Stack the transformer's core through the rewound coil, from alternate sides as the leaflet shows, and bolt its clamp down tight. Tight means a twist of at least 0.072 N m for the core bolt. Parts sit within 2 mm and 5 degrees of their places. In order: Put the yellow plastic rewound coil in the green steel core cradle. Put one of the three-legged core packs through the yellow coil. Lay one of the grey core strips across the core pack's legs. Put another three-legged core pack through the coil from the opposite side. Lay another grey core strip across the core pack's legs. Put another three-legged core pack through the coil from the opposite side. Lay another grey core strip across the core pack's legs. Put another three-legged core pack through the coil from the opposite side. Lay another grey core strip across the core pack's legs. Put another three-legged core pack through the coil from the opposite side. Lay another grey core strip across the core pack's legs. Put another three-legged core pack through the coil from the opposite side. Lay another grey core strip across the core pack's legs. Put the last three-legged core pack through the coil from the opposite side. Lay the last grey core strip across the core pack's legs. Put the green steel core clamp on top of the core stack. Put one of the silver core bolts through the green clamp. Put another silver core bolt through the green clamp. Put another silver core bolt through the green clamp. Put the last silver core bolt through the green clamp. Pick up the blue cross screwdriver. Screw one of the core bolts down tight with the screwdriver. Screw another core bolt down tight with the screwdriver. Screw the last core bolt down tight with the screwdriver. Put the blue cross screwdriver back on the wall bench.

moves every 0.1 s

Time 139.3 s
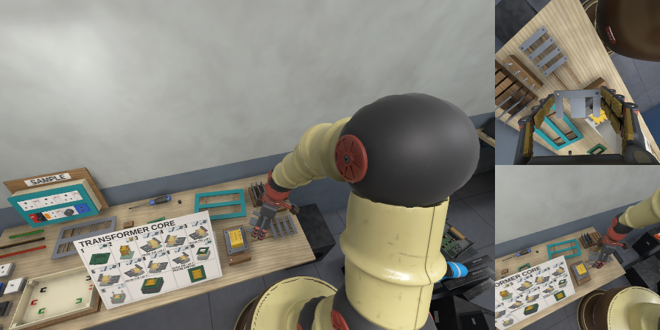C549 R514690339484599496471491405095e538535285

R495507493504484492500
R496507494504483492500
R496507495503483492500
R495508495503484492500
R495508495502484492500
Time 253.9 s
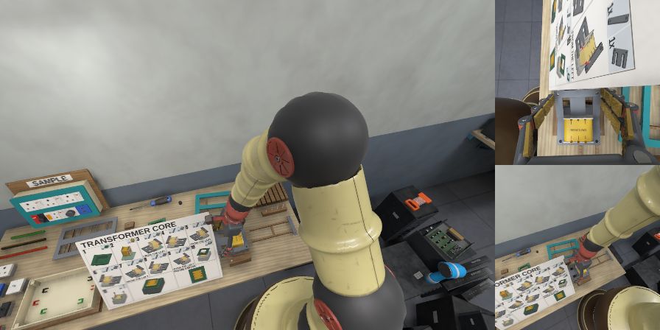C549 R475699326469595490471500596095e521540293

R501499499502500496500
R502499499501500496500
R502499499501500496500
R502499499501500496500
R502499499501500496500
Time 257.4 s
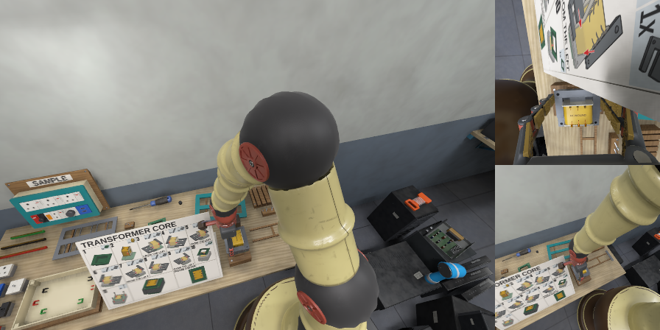C549 R482702329499600499474500597095e513539293

R506498500
R504498500500500499500
hold
R501498499
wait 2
R502498499
hold
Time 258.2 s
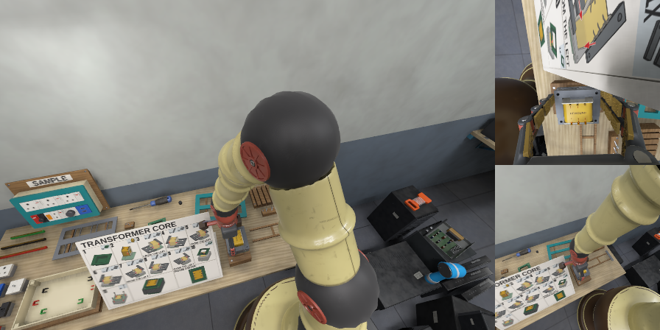C549 R483702329499600500474500597095e514539293

R503498499
R503498500
hold
R502498499
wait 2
R501498499500500501514
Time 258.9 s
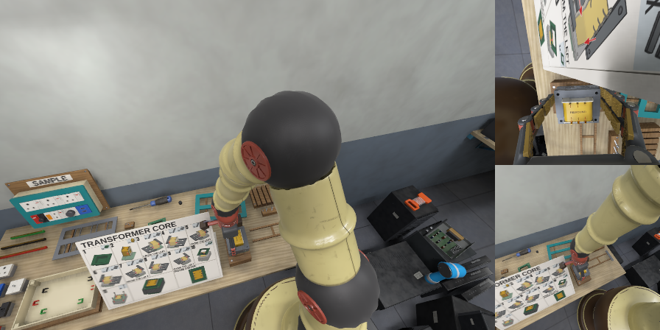C549 R484702329499600500474500597095e514539293

R501498499500500500510
hold
hold
hold
hold
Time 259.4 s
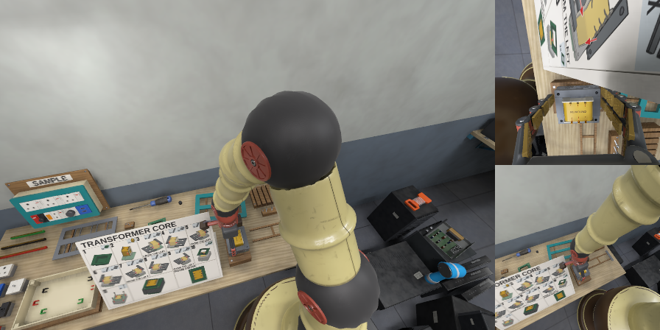C549 R484702329500600500474500597103e514539293

hold
hold
hold
hold
R506488500
R511478502
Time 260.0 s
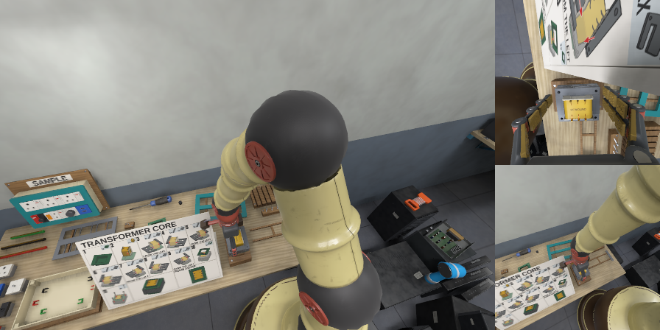C549 R485699329500600500474500597106e515538292

R517478505
R523487506
R528495509
R531500510
R532501509
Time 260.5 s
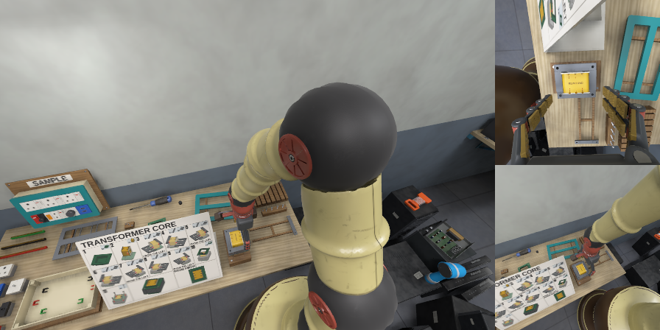C549 R498695334499600499474500597106e524535289

R533501508
R533502509
R532503510501501499500
R531503511
R531502511
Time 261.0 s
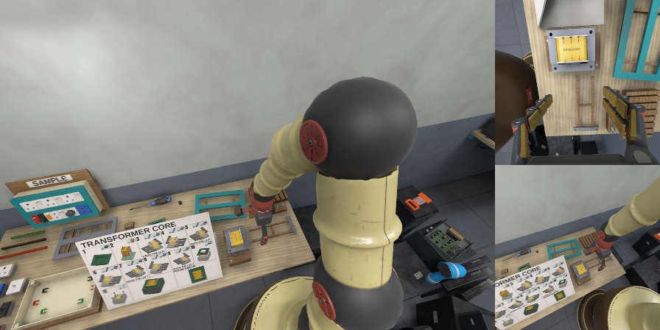C549 R514697339499600500475500597106e530535293

R532502511
R533502511
R533503511
R533503511
R532504511
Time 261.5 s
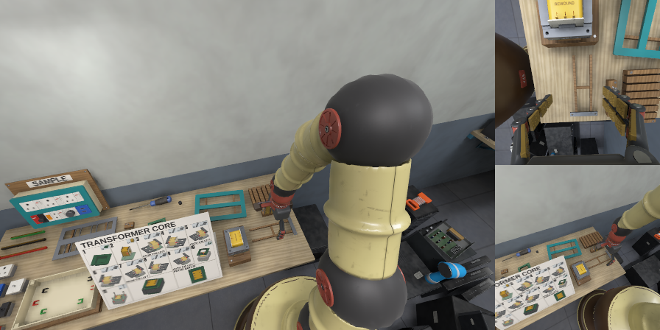C549 R530699345499600500475500597106e537537297

R531504511
R531504511
R531503511
R531503511
R530505511
